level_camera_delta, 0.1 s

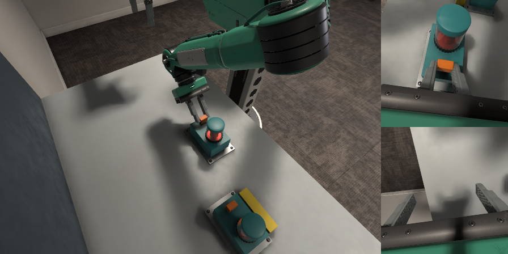R -170 361 748, 0 100 0, 60 0 -80, 110. L 41 537 422, 39 70 -59, -83 0 -55, 27. Camera 621, 1 82 58, 100 -1 0

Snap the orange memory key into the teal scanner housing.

R500500500 L500503500500500500473
